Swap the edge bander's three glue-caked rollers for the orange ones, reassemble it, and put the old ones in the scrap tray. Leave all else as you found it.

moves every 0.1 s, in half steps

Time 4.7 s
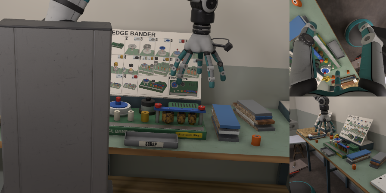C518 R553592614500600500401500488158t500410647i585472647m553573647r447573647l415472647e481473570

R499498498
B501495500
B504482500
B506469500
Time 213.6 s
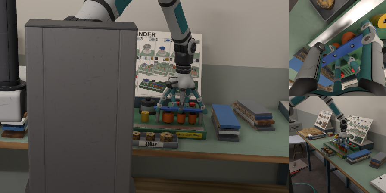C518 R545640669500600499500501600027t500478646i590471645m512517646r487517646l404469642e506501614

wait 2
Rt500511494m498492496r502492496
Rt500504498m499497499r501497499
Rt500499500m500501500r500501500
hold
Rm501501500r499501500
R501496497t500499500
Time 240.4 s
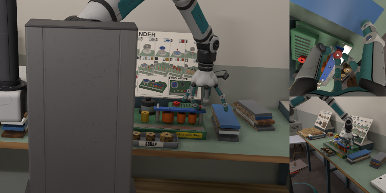C518 R567636668500600499450499414022t500481646i590471645m511515646r489516646l406469644e514507611

Rt500502499m499498499r501498499l499500499
Rt500499500m500501500r500501500l499500500
R499496498502492499500m500501500
R499496498502454499500t500499500r499500500l498499499
R498496497500416500500m500500499r499500499
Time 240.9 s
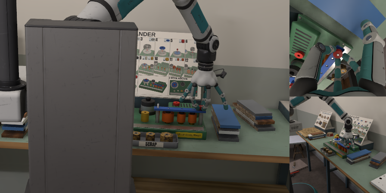C518 R567636669501600500472500404026t500479646i590471645m512518647r487517646l405469643e514506611

R498498497500400500500t500496500i504499498m503503499r498503500l496499498
R499498498500396500500m504503499r498503500l497499498
R499498498500396500500m503503500
R498498497500398500500i511496494l491497494
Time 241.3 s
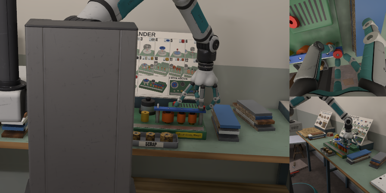C518 R567636669500600500540500408033t500476646i593470643m515520646r486520646l403468642e514506611

R498498497500398500500t500499500i513496492
R498498497500396500500t500499501i513496491l492498494
R498498497500396500500i510497492r499501501l492498494
R499498498500398500500i508497493l493498494
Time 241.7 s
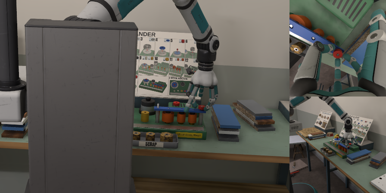C518 R567636668500600500597500474035t500475647i608465633m515521646r485520646l392465634e514506611

R499498498500398500500t500499500l494498494
R498498497500396500500i503499497
R498498497500396500500l496499496
R499496498500398500500l496499496
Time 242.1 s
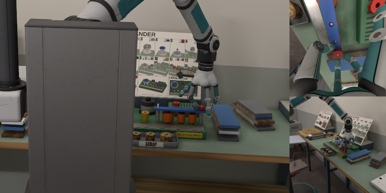C518 R567636668500600500586500551036t500474647i612464630m515521646r484521647l391465633e515506611

R499496498500398500500l496499496
R499498498499396498500
R499498498499396498500
R499498498500396500500
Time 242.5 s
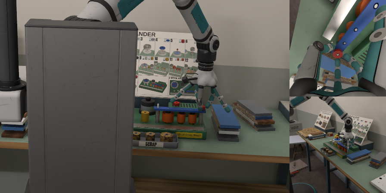C518 R567636668500600500524500597036t500474647i612464629m515521646r484521647l391465633e514506611

R499498498500398500500
R498498497500398500500
R496496498500396500500
R499496498500396500500
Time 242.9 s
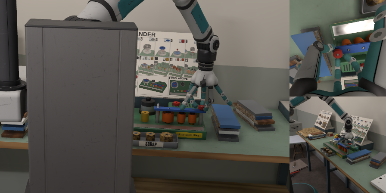C518 R567636668500600500447500585036t500474647i612464629m515521646r484521647l391465633e514506611

R499498498500398500500
R499498498500398500500
R499498498502396499500
R498498497502396499500
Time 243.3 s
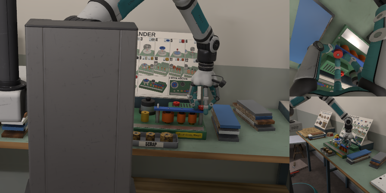C518 R567636668500600500402500522036t500474647i612464629m515521646r484521647l391465633e515507611

R498496497500398500500
R499496498500398500500
R499498498500398500500
R498498497500424500500
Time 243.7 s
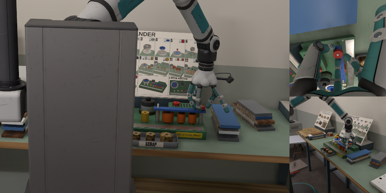C518 R567636668500600500414500449036t500474647i612464629m515521646r484521647l391465633e515507611

R496498498500466500500
hold
hold
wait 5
Rt500502500m499499501r502498500l496498496
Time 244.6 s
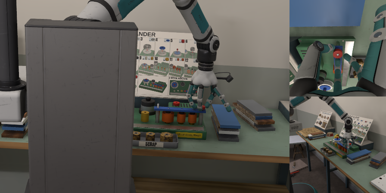C518 R567636668500600500419500442036t500474647i612464629m515521646r484521647l391465633e515507611

R501498497t500505500m498497501r504496500
R501498497502502499500t500505500m497496500r504495500
R498498497502508499500t500505500m497495500r504495500
R498498497500544500500m498497500r501498500
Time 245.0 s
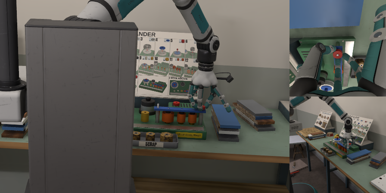C518 R567636668500600500414500448026t500479647i612464629m512517647r488517648l390464631e515506611

R499498498500584500500t500504498i499500501m498497498r503496497l498500498
R499498498500600500500t500509494i497501503m495493495r505492494l501500501
R499498498500604500500t500515491i494502505m492489492r507487491l504501503
R499498498500604500500t500514492i494502505m492490493l506502505
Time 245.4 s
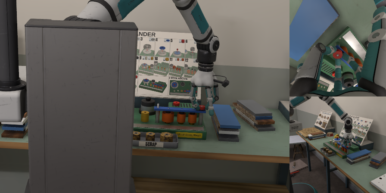C518 R567636668500600500402500522022t500481645i609465633m512515646r490517646l393465634e515507611

R499496498500602500500i494502505r506487493l507502505
R499496498500604500500i494502505l506502505
R499496498500604500500i494502504l506502504
R499496498500602500500i494502504l506502504
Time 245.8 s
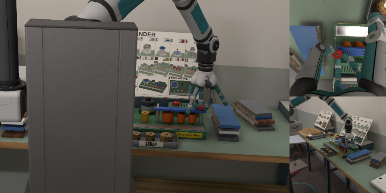C518 R567636668500600500447500585022t500481645i601467638m511515645r490516646l400467640e515507611

R499496498500604500500i494502504l503501502
R499496498502604499500i493502504l504501502
R499496498502602499500
R501496497500604500500i493502504l503501502
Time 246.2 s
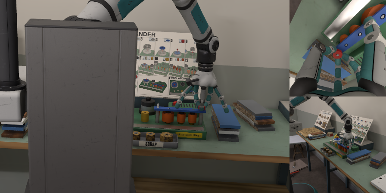C518 R567636668500600500514500599022t500481645i595469642m511515645r490516646l404469642e514506611

R501496497500604500500i494502503l504502502
R498496497500604500500
R498496497500604500500
R498496497500602500500l503501501
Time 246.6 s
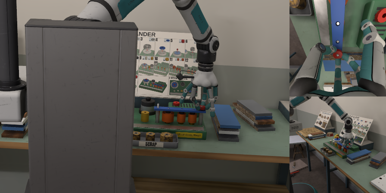C518 R567636668500600500586500551022t500481645i590471645m511515645r490516646l408470644e515507611

R498496497502602499500
R498496497502604499500
R498496497501604502500
R498496497501604502500
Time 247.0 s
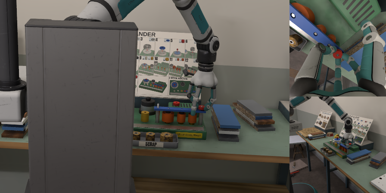C518 R567636668500600500597500474022t500481645i589471645m511515645r490516646l410471645e515507611

R498496497500604500500
R498496497500602500500
R499496498500602500500r505487494l501500500
R499496498500604500500
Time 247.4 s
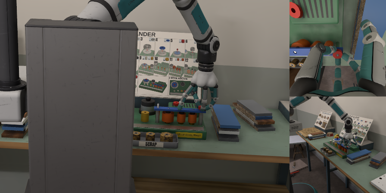C518 R567636668500600500549500413022t500481645i589471645m511515645r489516646l411471645e515507611

R498496497500604500500
R498496497502604499500
R499496498502604499500
R499496498500602500500
